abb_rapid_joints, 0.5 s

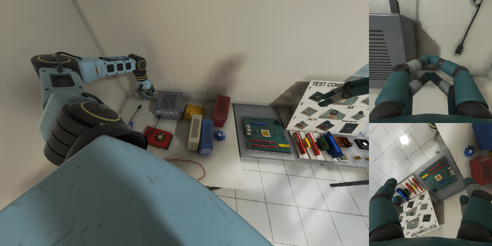R joints 94 27 -66 69 -96 115 131, 554 -173 426, 0 0 -100, 0 100 0, 112, tips 19 -66 131, 19 66 131, -19 66 131, -19 -66 131. L joints 35 86 -58 79 91 -66 -63, 383 575 122, 0 -1 -100, -57 82 -1, 0, tips 19 5 130, 19 -4 131, -19 -5 131, -19 4 130. Torso joints 804. Base. Head 40 58. Camera 107 46 690, 40 34 -85, 64 -77 0
T_ROB_R: MoveAbsJ [94.1,26.8,-66.4,68.9,-96.1,115.0,131.4], vmax, fine, tool0;
T_ROB_R: g_MoveTo 111.7;
T_ROB_R: Set_thumb [18.6,-65.8,131.2];
T_ROB_R: Set_index [18.6,65.7,131.2];
T_ROB_R: Set_middle [-18.6,65.7,131.2];
T_ROB_R: Set_ring [-18.6,-65.7,131.2];
T_ROB_L: MoveAbsJ [34.6,85.7,-57.9,78.9,91.2,-66.4,-63.3], vmax, fine, tool0;
T_ROB_L: g_MoveTo 0.0;
T_ROB_L: Set_thumb [18.6,5.1,129.8];
T_ROB_L: Set_index [18.6,-4.2,130.9];
T_ROB_L: Set_middle [-18.6,-5.2,130.6];
T_ROB_L: Set_ring [-18.6,4.1,130.3];
Set_torso [804.2];
Set_base [0.0,0.0,0.0];
Set_head [40.0,58.0];

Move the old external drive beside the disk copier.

T_ROB_L: MoveAbsJ [34.4,84.0,-58.1,77.2,90.4,-65.7,-63.5], vmax, fine, tool0;
T_ROB_L: g_MoveTo 4.3;
T_ROB_L: Set_thumb [18.5,23.2,131.8];
T_ROB_L: Set_index [18.6,-17.2,130.9];
T_ROB_L: Set_middle [-18.6,-17.3,130.6];
T_ROB_L: Set_ring [-18.6,17.1,130.3];
